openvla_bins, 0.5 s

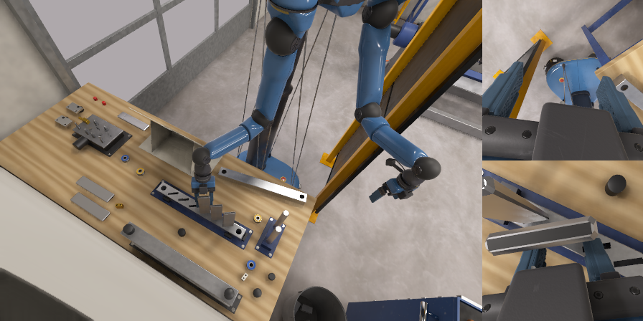R -157 183 1006, -2 88 47, -99 4 -13, 47. L 577 146 941, -9 54 84, -98 10 -17, 94. Base. Camera 1884, 9 -54 -84

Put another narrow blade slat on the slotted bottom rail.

127 135 140 128 128 128 92 128 128 128 128 128 128 255 128 128 128
